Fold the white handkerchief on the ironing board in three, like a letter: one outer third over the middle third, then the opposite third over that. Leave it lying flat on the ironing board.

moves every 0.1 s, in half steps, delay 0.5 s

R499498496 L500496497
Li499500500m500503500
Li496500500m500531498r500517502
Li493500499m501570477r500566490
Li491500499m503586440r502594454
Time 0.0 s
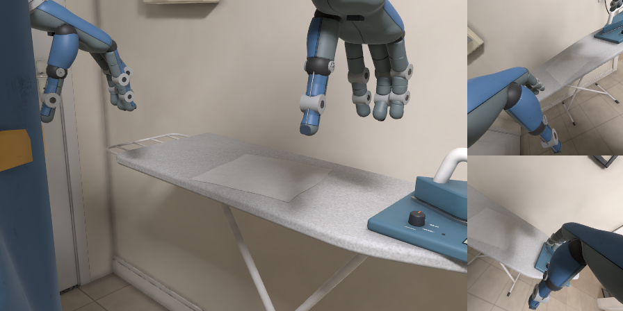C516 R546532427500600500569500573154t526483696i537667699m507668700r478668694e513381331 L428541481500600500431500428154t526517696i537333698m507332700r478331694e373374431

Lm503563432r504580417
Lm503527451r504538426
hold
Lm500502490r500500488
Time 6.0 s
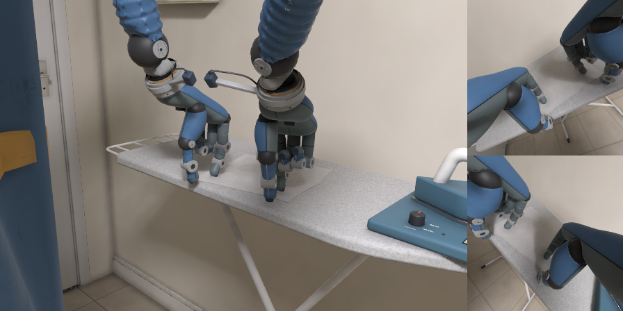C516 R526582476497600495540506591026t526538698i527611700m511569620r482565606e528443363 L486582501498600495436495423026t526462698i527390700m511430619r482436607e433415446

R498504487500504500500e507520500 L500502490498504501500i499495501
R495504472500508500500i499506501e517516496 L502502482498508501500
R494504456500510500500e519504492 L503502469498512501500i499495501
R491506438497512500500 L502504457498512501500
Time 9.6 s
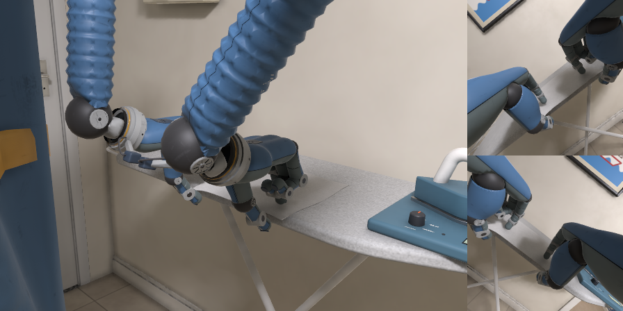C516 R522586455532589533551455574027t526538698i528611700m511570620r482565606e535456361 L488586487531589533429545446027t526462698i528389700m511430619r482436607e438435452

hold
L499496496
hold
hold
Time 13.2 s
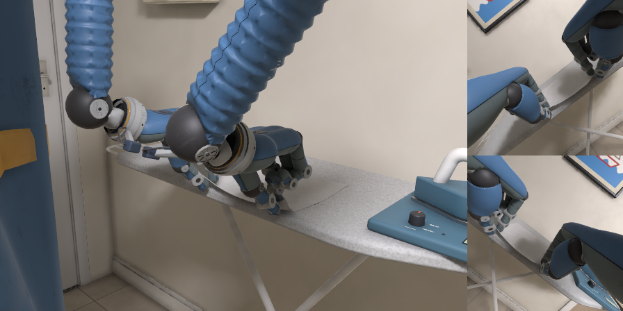C516 R524581454531589533551455573000t526560699i530587701m511570620r482565606e537451360 L488581488531589533429545446000t527440699i530414701m511431616r482435603e436430451

Rm500500495r500501495 Lm500500495r500499496
R500496497498500501500m500500495r500501496 L500494497498500501500m500500495r500499496
R502492499498500504500m500500495r500501496 L502490499497500502500m500500495r500499496
R506478501493500507500m500500495r500501496 L504478502493500507500m500499496r500499497
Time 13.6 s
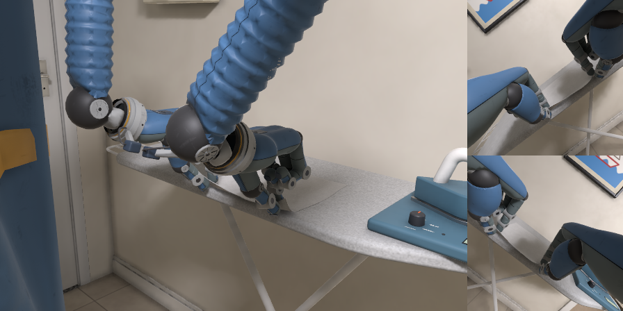C516 R524581454531589533551455573000t526560699i530585701m511569612r482565599e537451360 L488581488531589533429545446000t527440699i530415701m511431610r482435598e437430451

R507462503488500511500m500501496 L507462503488500511500m500498497r500498497
R511434505484500516500r500502498 L509432506484500516500m500498498r500498498
R510406508481500518500m500502498r500502498 L510406508481500518500r500498499
R509382506478500520500m500502498 L510380508480500521500
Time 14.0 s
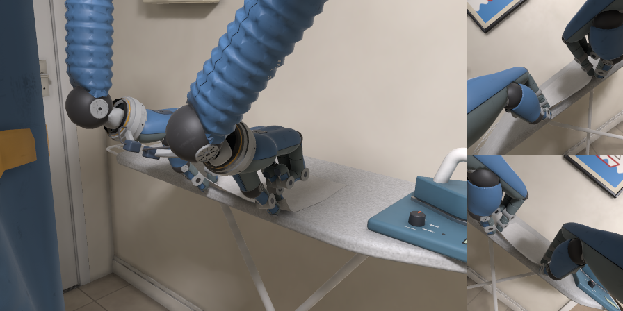C516 R524581455531590532551456574000t526560699i530585701m511569606r482566594e537451360 L488581488530590532429544445000t527441699i531416701m511431604r482434593e436430451

R508368504478500520500e515388448 L508366504479500522500
R506360501478500520500 L506360501479500522500
R506358501480500521500 L503358500479500519500
R501360502480500521500 L502360499481502518500
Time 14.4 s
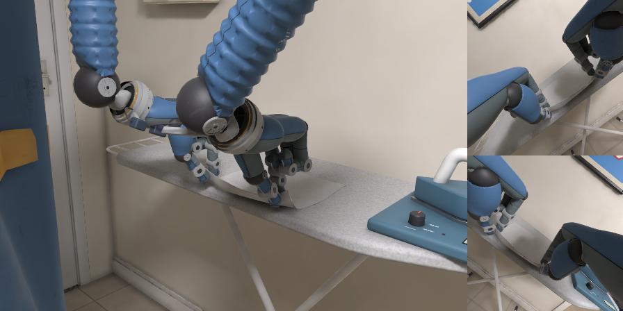C516 R525573455524594525554466577000t526560699i530585701m511570603r482568591e540440356 L489573489524594525426534442000t527440699i531416701m511428601r482432590e433416446

R500364500482500520500e503428452 L500362500483500517500
R500376500484500516500e506448459 L500374500484500516500
R502388499486498512500e512470468 L503388500486500512500
R508414501490500510500e508486480 L507414500490500510500
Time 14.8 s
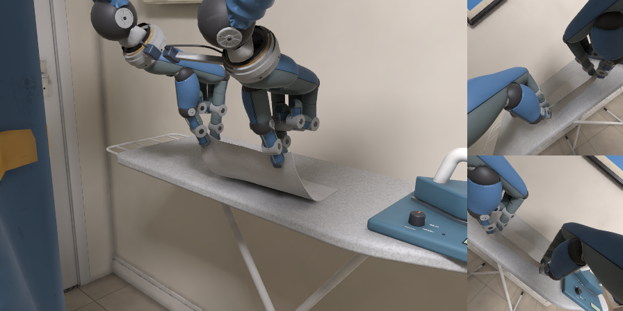C516 R526551455512598512557483580000t526560699i530585701m511572601r482568590e541419346 L490551490511599512423517439000t527440699i531416701m511428601r482431590e422391435

R509436503493500507500e509500491 L508436504492500506500
R508464504 L507462503
R506482501498500501500
L502492499
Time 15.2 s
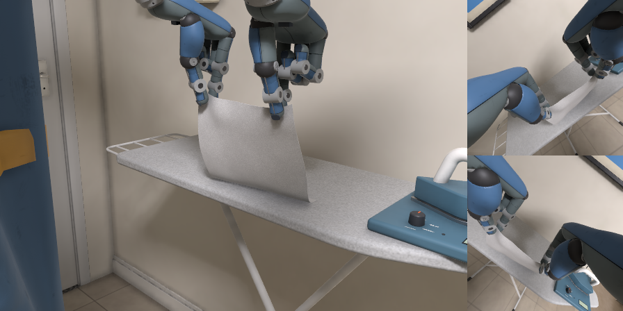C516 R525527455501600502558498581000t526560699i530585701m511572601r482568590e542407337 L489527489501600501422502438000t527440699i531416701m511428601r482431590e408378427

hold
hold
hold
hold
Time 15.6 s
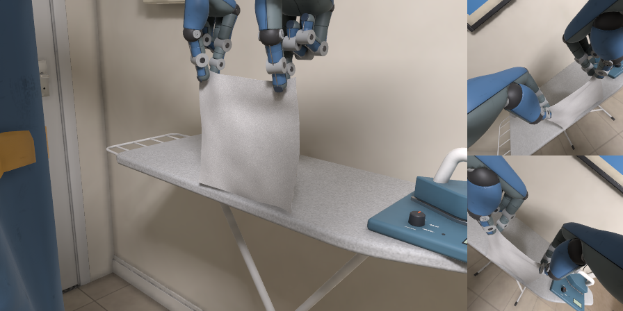C516 R526521456498600499558502581000t526560698i530585701m511572601r482568590e543405335 L490521490499600498422498438000t527440699i531416701m511428601r482431590e403375426

hold
hold
hold
R499496496
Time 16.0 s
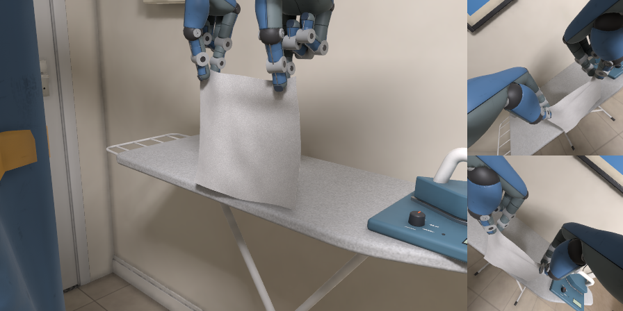C516 R526521456499600499558502581000t526560698i530585701m511572601r482568590e542405335 L490521490499600498422498438000t527440699i531416701m511428601r482431590e403375426

hold
hold
hold
hold
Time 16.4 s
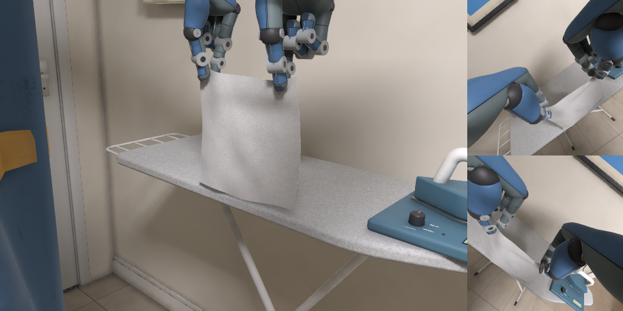C516 R526521456499600499558502581000t526560698i530585701m511572601r482568590e543405335 L490521490499600498422498438000t527440699i531416701m511428601r482431590e403375426

hold
hold
hold
hold
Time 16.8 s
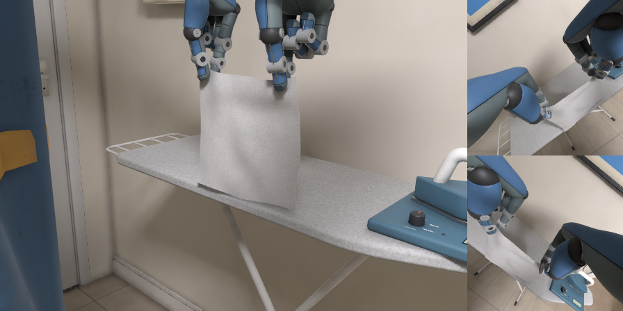C516 R526521456499600499558501581000t526560698i530585701m511572601r482568590e542405335 L490521490499600498422498438000t527440699i531416701m511428601r482431590e403375426

hold
hold
hold
hold
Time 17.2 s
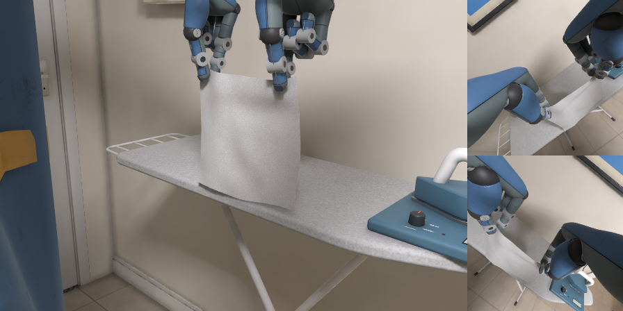C516 R526521456499600499558502581000t526560698i530585701m511572601r482568590e542405335 L490521490499600498422498438000t527440699i531416701m511428601r482431590e403375426

hold
hold
hold
hold
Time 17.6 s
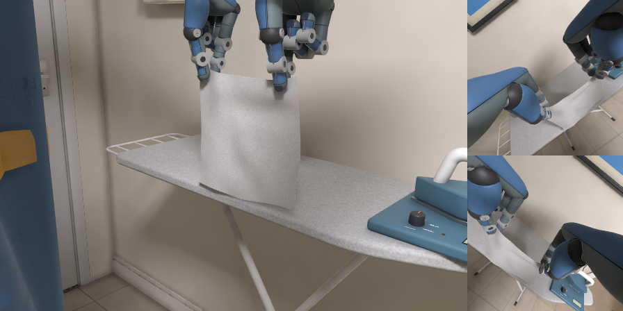C516 R526521456499600499558502581000t526560698i530585701m511572601r482568590e542405335 L490521490499600498422498438000t527440699i531416701m511428601r482431590e403375426

hold
hold
hold
R517500515498500501500 L517500515500500503500
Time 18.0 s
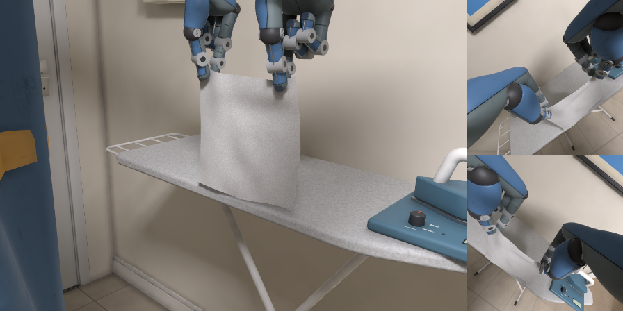C516 R526521456499600499558502581000t526560698i530585701m511572601r482568590e542405335 L490521490499600498422498438000t527440699i531416701m511428601r482431590e403375426

R537506533497500502500 L534506535
R558528555 L557528558
R569556567500500503500 L566554571498500501500
R572576572503500500500 L571576575502500499500
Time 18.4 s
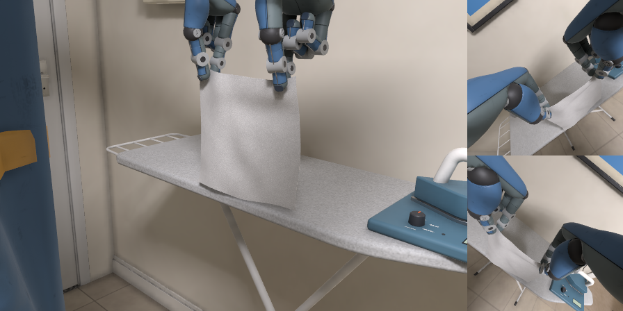C516 R526521456499600499558502581000t526560698i530585701m511572601r482568590e542405335 L490521490499600498422498438000t527440699i531416701m511428601r482431590e403375426

R572586572506500498500 L570584573504500495500
R568586570508500494500 L567586568507500493500
R567586565511500492500 L567584565509500491500
R566584566513500491500 L566584566510500490500
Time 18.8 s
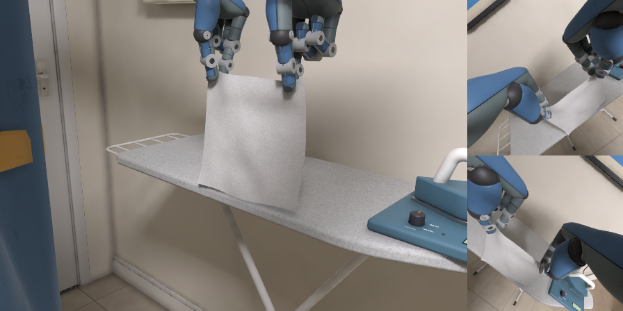C516 R535527466497600496558505581000t526560698i530585701m511572601r482568590e544413340 L499527500496600496422495438000t527440699i531416701m511428601r482431590e409383433

R569586567515502490500 L566586566512500489500
R567584568515502490500 L566584566514498488500
R566584566515502490500 L564584567515498487500
R561580563515500487500 L563578563516498484500
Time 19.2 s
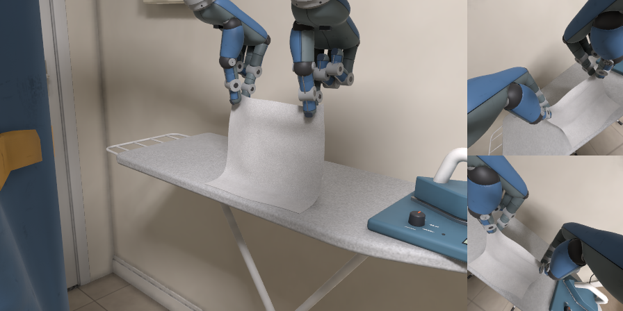C516 R547543479498600497558503582000t526560698i530586701m511572601r482568590e544430349 L511543513498600498422497438000t527440699i531416701m511428601r482431590e419399444

R559576556519500485500 L560576558517500483500
R552570549523500481500 L552568549521500481500
R543560541525500480500 L541560542522500480500
R528544527522500480500 L528544527521498481500
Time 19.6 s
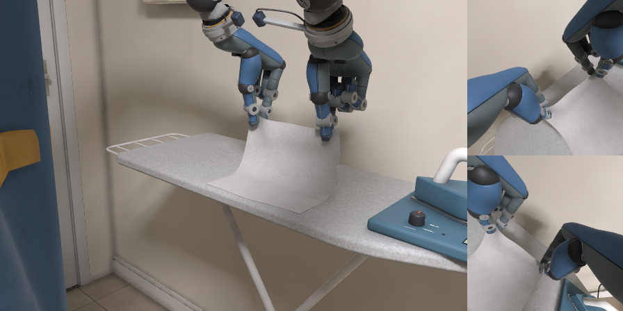C516 R558556490502600501558498582000t526561698i530586701m511572601r482568590e541448357 L522556524501600502422502438000t527440699i531416701m511428601r482431590e427418452

R515528514519500485500 L517528515516498484500
R500510497510502490500 L504510499
R489500484 L494500487
R478496472505500494500 L482496474507500495500
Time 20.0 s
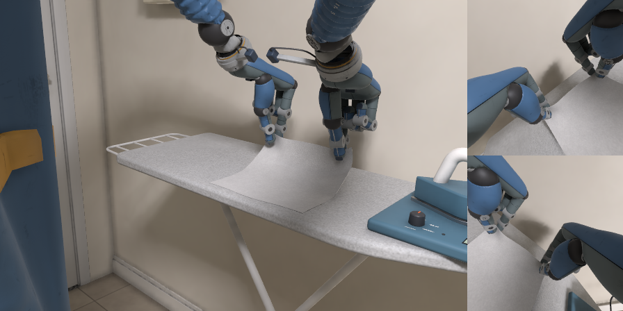C516 R568569500509599510557487581000t526561698i530586701m511572601r482568590e535464362 L532569535510599510422514439000t527440699i531416701m511428601r482431590e433436456

R470498465510500490500e516486491 L473498465510500493500
R464502459514500485500e519494489 L466504458514500488500
R462510456514500485500e518506490 L465512456515500487500e512512496
R465520456514500485500 L467518457516502484500e512524499
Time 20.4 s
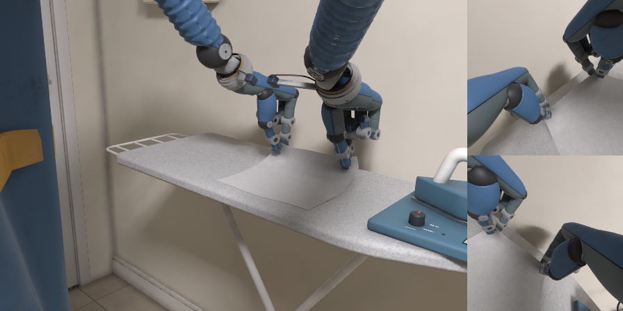C516 R570573502516597517557478579000t526561698i530586701m511572601r482568590e533467363 L533573536516597517424523439000t527440699i531416701m511428601r482431590e434440456

R467528460514500485500 L471526462515502487500e512538504
R474532467512500489500 L474528469514500488500
R482526474509500491500 L481526477509500491500
R491518484504500495500 L490516485505500494500
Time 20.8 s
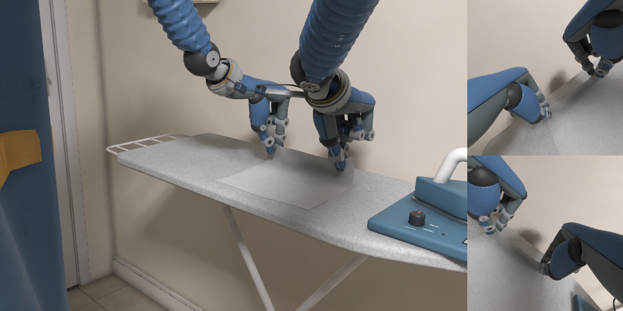C516 R565573497523594524554467577000t526561698i530586701m511572601r482568590e537460360 L529574532523594524426533441000t527440699i531416701m511428601r482431590e435435454

hold
hold
hold
hold
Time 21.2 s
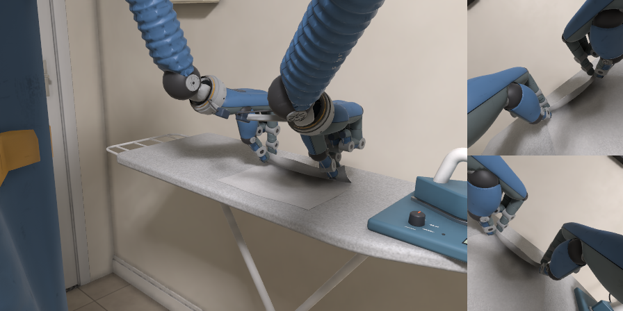C516 R560577493530590533551456574000t526561698i530586701m511572601r482568590e539463359 L524578527530589533429544445000t527440699i531416701m511428601r482431590e437438454

hold
hold
R501496494
R500496493
